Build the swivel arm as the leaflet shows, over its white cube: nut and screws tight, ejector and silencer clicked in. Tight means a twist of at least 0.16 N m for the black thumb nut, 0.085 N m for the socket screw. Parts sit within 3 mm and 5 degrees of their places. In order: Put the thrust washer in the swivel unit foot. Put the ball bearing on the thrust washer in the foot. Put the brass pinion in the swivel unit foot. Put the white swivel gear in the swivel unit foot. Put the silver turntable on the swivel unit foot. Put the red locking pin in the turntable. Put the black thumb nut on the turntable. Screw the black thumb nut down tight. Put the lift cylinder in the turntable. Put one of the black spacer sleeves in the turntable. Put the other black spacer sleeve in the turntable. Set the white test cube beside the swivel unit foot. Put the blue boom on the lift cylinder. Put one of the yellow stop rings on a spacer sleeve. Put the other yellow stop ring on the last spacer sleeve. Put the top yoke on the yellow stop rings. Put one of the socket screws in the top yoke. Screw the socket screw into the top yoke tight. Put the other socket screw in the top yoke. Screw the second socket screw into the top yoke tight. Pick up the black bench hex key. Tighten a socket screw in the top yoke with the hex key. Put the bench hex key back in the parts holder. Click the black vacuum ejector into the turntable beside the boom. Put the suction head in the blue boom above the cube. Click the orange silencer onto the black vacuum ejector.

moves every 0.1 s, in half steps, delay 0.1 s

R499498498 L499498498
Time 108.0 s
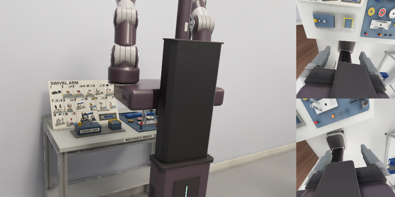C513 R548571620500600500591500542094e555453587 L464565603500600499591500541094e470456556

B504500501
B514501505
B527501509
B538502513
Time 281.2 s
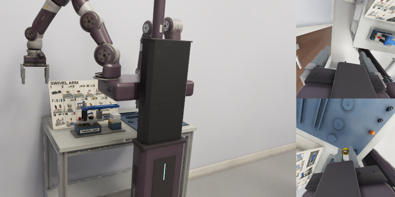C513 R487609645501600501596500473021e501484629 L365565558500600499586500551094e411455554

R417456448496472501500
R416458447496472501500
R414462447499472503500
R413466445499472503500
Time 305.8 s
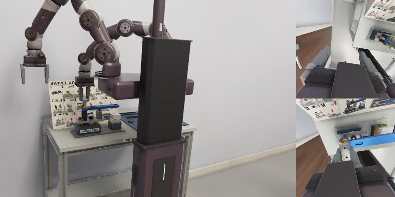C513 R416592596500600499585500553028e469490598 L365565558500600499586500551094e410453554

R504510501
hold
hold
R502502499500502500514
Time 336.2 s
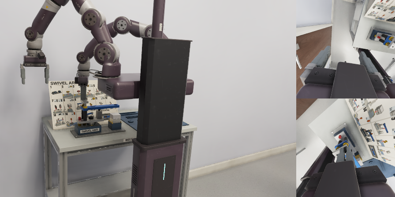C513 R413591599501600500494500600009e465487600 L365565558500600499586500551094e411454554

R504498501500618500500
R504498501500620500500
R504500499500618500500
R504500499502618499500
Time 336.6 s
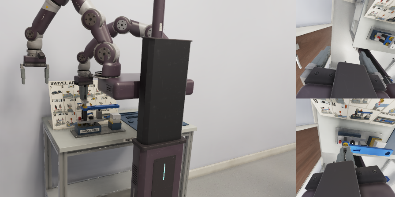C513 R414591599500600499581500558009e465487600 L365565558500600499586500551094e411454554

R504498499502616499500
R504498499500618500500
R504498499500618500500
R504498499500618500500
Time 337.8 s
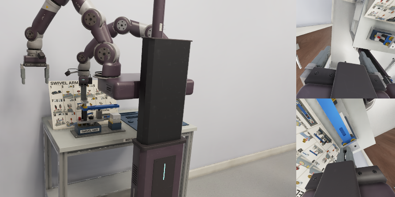C513 R414591599501600499521499402009e465487600 L366565558500600499586500551094e411454554

R502498499501450502506
R504498499500420500500
R504498499500396500500
R502498499500384500500
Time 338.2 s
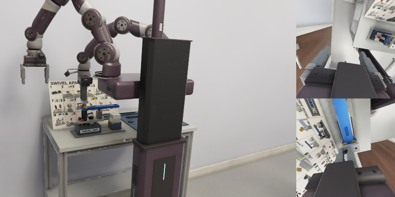C513 R414591599501600500563499422015e465487600 L365565558500600499586500551094e411454554

R502498499500382500500
R504498499498382501500
R504498501498384501500
R503498501500382500500
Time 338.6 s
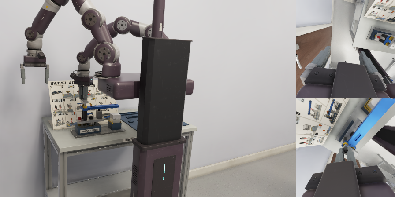C513 R414591599501600500599499489015e465487600 L365565558500600499586500551094e411454554

R502498499500382500500
R504498499500382500500
R504498499500382500500
R504498499500382500500
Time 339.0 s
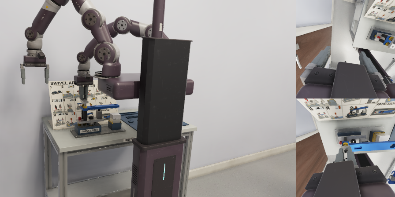C513 R414591599500600500562500578015e465487600 L365565558500600499586500551094e411454554

R502498499500382500500
R503498501500382500500
R503498501500382500500
R504498499500384500500
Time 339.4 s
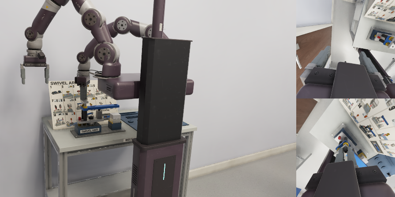C513 R414591599500600500489500599015e465487600 L365565558500600499586500551094e411454554

R504498499500384500500
R502498499500382500500
R502498499500382500500
R504498499500382500500
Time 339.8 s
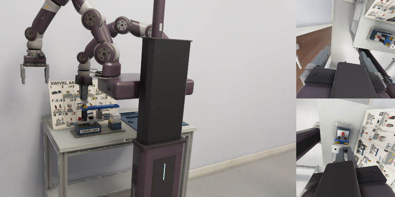C513 R414591599500600500416500554015e465487600 L366565558500600499586500551094e411454554

R504498499498382501500
R503498501498382501500e494496500 Le499502498
R503498501500382500500
R504500499500382500500
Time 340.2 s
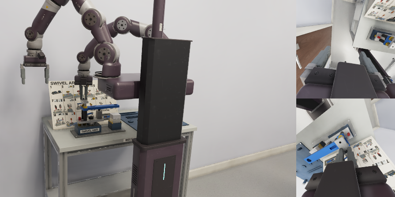C513 R414591599500600499405500468015e465486600 L365565558500600499586500551094e411454554

R504498499500386500500
R504498499500406500500
R502498499498436501486
R502498499498488501500
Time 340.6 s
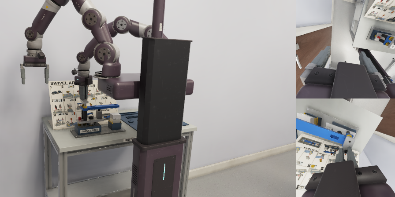C513 R414591599501600500459500409015e465486600 L365565558500600499586500551094e411454554

R502498499501538502500
R502498499501578502500
R502498499500604500500
R502498499502616499500
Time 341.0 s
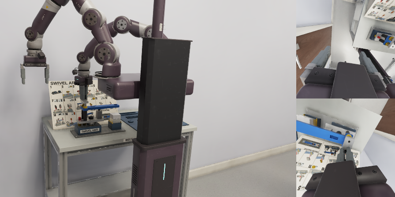C513 R414591599501600499433500425009e465486600 L366565558500600499586500551094e411454554

R503498501502618499500
R503498501500618500500
R504498501500618500500
R504498499502618499500
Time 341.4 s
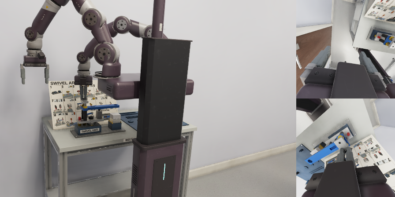C513 R414591599500600499400500495009e465486600 L365565558500600499586500551094e411454554

R504498499502616499500
R504500499500616500500
R504500499500618500500
R504500499499620498500
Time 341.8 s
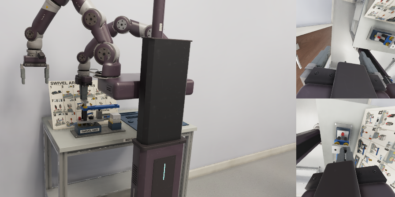C513 R413591599500600500433500574009e465486600 L365565558500600499586500551094e411454554

R504500499499618498500
R504500501500618500500
R504500499500618500500
R504500499500618500500
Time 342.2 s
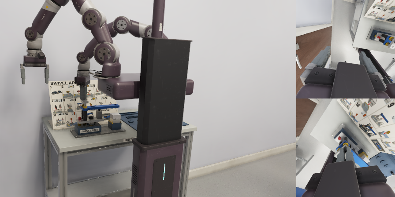C513 R413591599500600500517500599009e465486600 L365565558500600499586500551094e411454554

R504500499500616500500
R504500499500618500500
R504500499502618499500
R504498499502618499500
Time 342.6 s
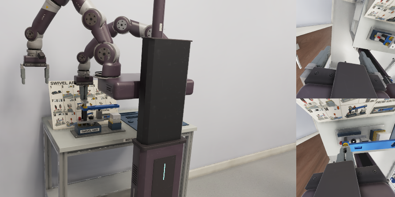C513 R413591599500600499587500548009e465486600 L365565558500600499586500551094e411454554

R504498499500618500500
R504500499500618500500
R504500499500618500500
R504498499500618500500
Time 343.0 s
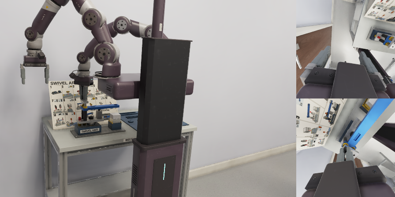C513 R414591599501600500588499452009e465487600 L365565558500600499586500551094e411454554

R504498499500614500500
R502498499502594499500
R502498499502566499500
R502498499500534500500
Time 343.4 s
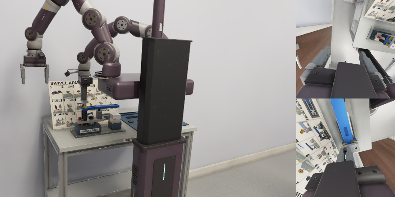C513 R414591599501600500535499406009e465487600 L365565558500600499586500551094e411454554

R502498499500512500500
hold
hold
R502498499501476502515
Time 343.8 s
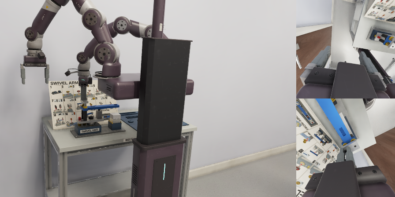C513 R414591599501600500520499402009e465487600 L366565558500600499586500551094e411454554

R502498499501448502506
R504498499500420500500
R504500499500396500500
R504500499498386501500
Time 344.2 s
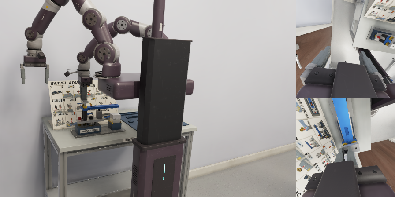C513 R414591599501600500562500421015e465487600 L365565558500600499586500551094e411454554

R504498499498382501500
R503498501500384500500
R503498501500384500500
R504498499500382500500
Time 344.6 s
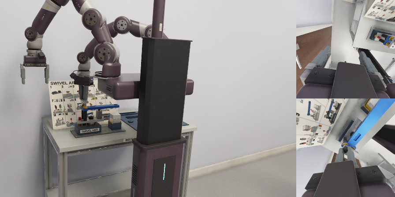C513 R414591599500600500600500498015e465487600 L366565558500600499586500551094e411454554

R504498499500384500500
R502498499500382500500
R502498499500384500500
R504498499500384500500
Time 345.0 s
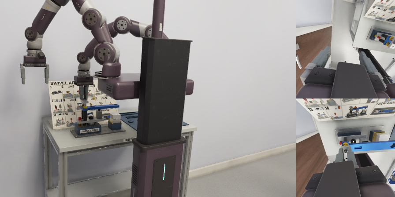C513 R414591599500600500572500569015e465487600 L365565558500600499586500551094e411454554

R504498499500384500500
R503498501499382498500
R503498501500384500500
R502500499498384501500
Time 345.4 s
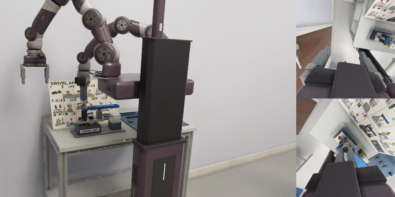C513 R414591599501600500480500598015e465487600 L366565558500600499586500551094e411454554

R504498499500384500500
R502498499500384500500
R502498499500386500500
R502498499500408500500
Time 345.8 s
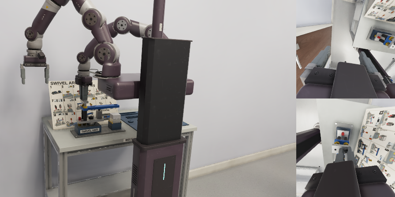C513 R414591599501600500418501557015e465487600 L365565558500600499586500551094e411454554

R504498499498436501486
R504498499500488500500
R503498501501538502500
R503498501501578502500
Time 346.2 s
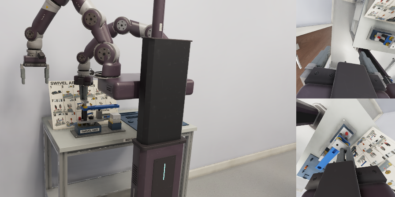C513 R414591599501600500402501520009e465487600 L365565558500600499586500551094e411454554

R504498499500604500500
R504498499500614500500
R504498499500616500500
R504498499499616498500
